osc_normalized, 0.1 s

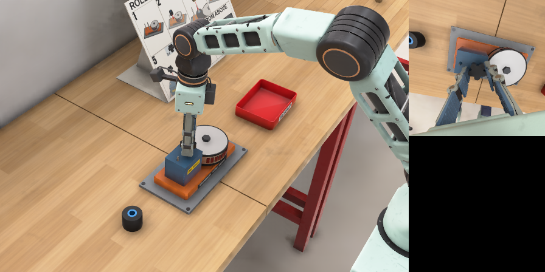R 551 68 984, 0 0 -100, 48 -88 0, 35. Base. Camera 27 882 1890, 38 -63 -67, -83 -56 7

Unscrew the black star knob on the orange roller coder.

[-0.001, -0.001, 0.003, 0.000, 0.000, 0.249, 1.00, 0.000, 0.000, 0.000]
